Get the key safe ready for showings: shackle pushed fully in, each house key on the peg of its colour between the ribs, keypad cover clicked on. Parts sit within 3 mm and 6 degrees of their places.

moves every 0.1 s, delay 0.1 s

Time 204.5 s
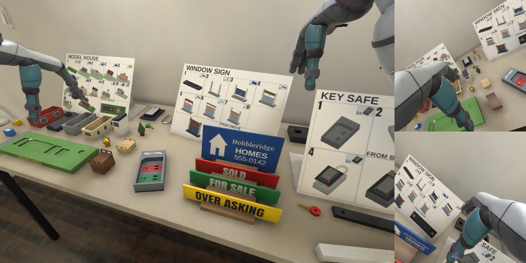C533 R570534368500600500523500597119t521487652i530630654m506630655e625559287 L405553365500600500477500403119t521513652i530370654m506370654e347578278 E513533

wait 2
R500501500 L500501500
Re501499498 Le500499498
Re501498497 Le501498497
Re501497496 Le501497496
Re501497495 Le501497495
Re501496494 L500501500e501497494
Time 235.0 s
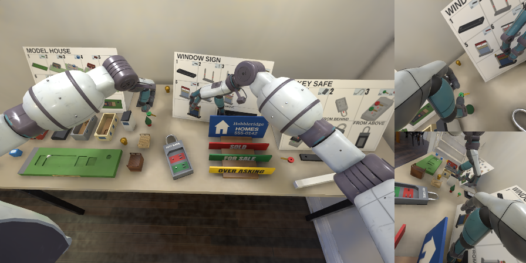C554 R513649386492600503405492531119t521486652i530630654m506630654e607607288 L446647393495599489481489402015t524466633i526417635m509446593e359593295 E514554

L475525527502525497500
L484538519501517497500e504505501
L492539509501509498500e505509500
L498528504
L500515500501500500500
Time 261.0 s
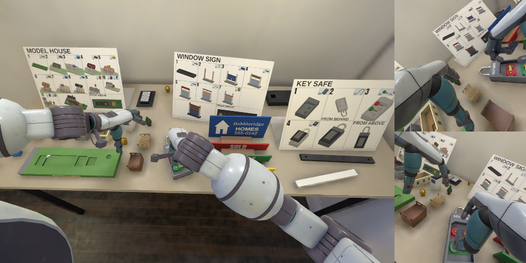C554 R478655336477597500488497599018t524531633i525585635m509554593e591640258 L434649353504600507452509413119t522514651i530370654m506370655e333545270 E514554

R501472501e499493514 L499480515500496500500t500498501i500501501m500502500
R500455501e495490522 L498472530499494501500
R500447503500499500500e493486528 L498471545498492501500t500498501i500502501m500502501
R508448514501491498500 L497480557498490501500
R519456528501482496500 L497491564499490501500t500498500i500501500m500502500e519572517
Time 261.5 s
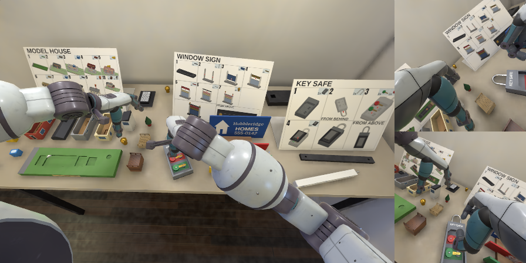C554 R478637337476597500487496599018t524531633i525585635m509554593e589636266 L433638367503600506461507408118t522511653i530373654m506373655e333550272 E514554

R530473541502474495500 L498498567499490501500t500498501m500500499e527570526
R534487547503469495500 L499498569499490501500t500494502i500503501m500502500e533560533
R537497549504467495500 L498499569499490501500t499499500i500502500m500502500
R537498548505467496500 L497501568499490501500t499497500m500501500
R537500549505467497500 L495509564500490501500t500494501i500503501m500502500
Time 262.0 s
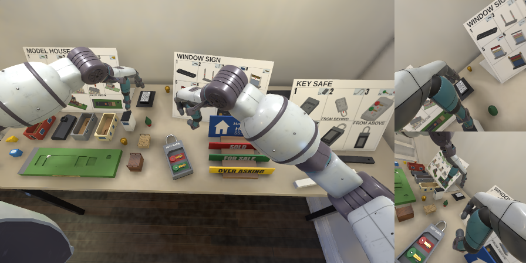C554 R495627360489599497437495577018t524531633i525585635m509554593e608613282 L432636404502600502479502402110t521508653i530379656m506375654e351587289 E514554

R537501551506467498500 L495519560500489502500t500499500i500496498m500503500
R538507551506468499500 L496533550500489502500t500500499i500496498m500504500
R536518547506470500500 L498543538500490502500t500502499i500497498m500503500
R526536532504480500500 L499542522500493501500t500500499
R514549515503490500500 L499530512501495501500
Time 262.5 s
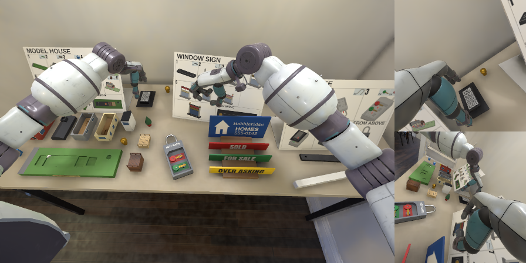C554 R512634383492600502407491535018t524531633i525585635m509554593e610603289 L431652426501600499495499400104t521505653i529382657m506379654e370601301 E514554

R505547502 L498515504
R501533500 Lt500498500i500492498m500501500
R500517500 L499500500t500494501i500495499m500503500
Lt500501500i500495498m500501500
Li500500499m500499500
